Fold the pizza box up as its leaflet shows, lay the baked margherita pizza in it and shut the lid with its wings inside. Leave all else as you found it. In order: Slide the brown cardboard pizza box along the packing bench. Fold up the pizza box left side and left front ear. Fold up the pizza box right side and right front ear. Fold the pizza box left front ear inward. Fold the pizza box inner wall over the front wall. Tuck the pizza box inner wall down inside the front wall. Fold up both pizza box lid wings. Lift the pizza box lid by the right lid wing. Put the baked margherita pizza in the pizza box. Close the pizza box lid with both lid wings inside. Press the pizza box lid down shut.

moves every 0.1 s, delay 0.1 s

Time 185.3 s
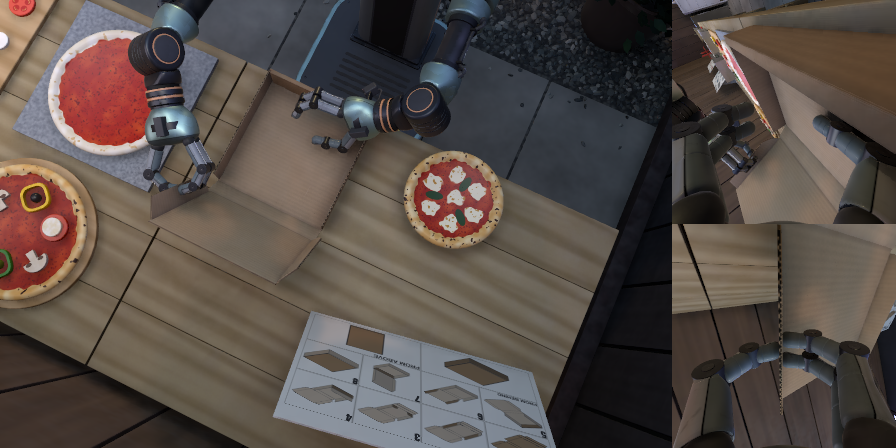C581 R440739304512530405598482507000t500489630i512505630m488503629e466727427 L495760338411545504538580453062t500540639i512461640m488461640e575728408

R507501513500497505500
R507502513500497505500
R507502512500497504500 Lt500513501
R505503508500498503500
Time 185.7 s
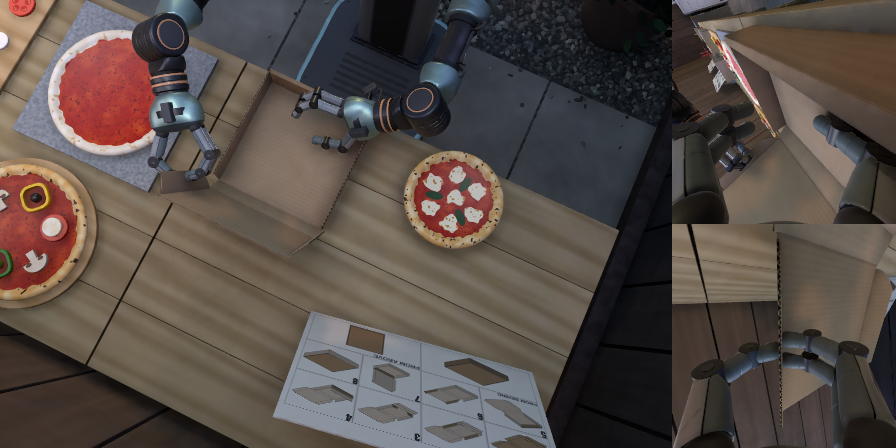C581 R443737310515530406599491512000t500488630i512504631m488503628e467728431 L495760338411545504538580453062t500540639i512461640m488461640e575728408

hold
Rm500495498
hold
hold
R502501504500499498500
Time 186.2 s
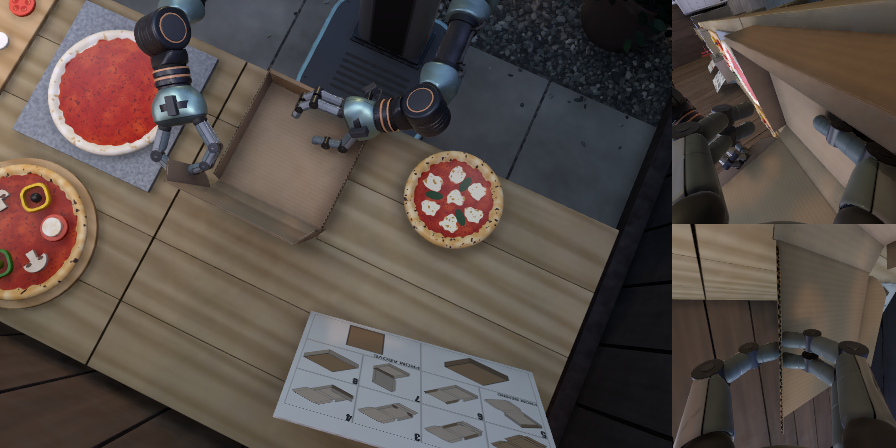C581 R444737312515529406599494514000t500488630i512504631m488503628e468729433 L495760338411545504538580453062t500540639i512461640m488461640e575728408

R504498508498499497500
R505498511498498500500
R506499512498497503500
R506500512498497504500
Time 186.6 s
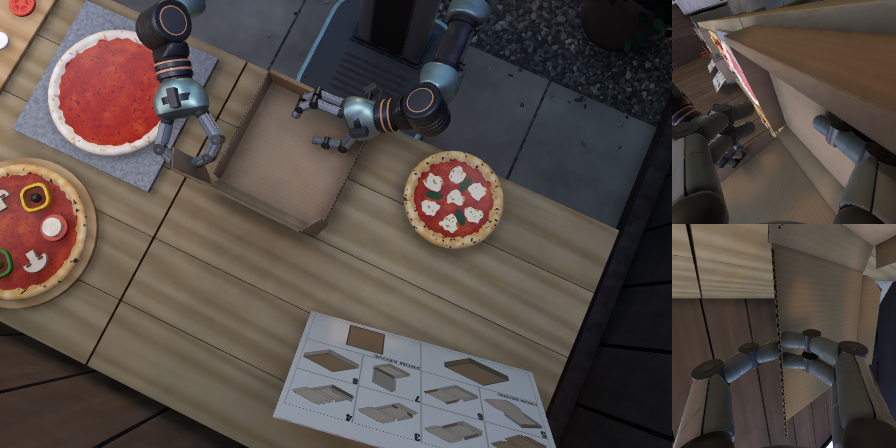C581 R445736315518527405598494517000t500488630i512504631m488503629e468729437 L495760338411545504538580453062t500540639i512461640m488461640e575728408

R506501512499498504500 Lt500514501
R506502512500498505500
R506503512500498505500
R506504511500498505500
